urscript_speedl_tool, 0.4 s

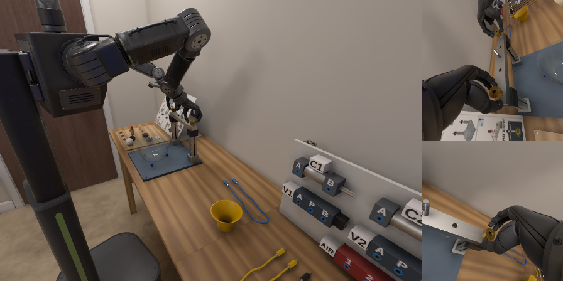R -85 359 956, 0 100 -1, 96 0 28, 30, tips 14 18 104, 19 63 105, 5 60 105, -8 36 48, -18 34 44. L -211 363 1153, -2 100 1, -88 -2 48, 31, tips 13 -18 104, 20 -61 105, 5 -62 105, -8 -35 48, -18 -35 43. Base. Camera 590, 1 44 90, 100 -2 0

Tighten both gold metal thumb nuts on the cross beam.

speedl(in_tool([-0.003, 0.002, 0.001, 0.00, 0.00, -0.91]), a=5) # right
rq_move(145) # right
set_thumb([0.000, 0.000, 0.000]) # right
set_index([0.003, -0.006, 0.000]) # right
set_middle([0.000, -0.001, 0.003]) # right
set_ring([0.000, -0.005, 0.008]) # right
set_little([0.002, -0.002, 0.008]) # right
speedl(in_tool([0.000, -0.002, 0.000, 0.00, 0.00, -0.91]), a=5) # left
rq_move(145) # left
set_thumb([0.000, 0.000, 0.000]) # left
set_index([0.000, 0.003, 0.001]) # left
set_middle([0.000, 0.007, 0.001]) # left
set_ring([0.000, -0.001, 0.006]) # left
set_little([0.000, 0.002, 0.010]) # left
set_base([0.000, 0.000, 0.000])
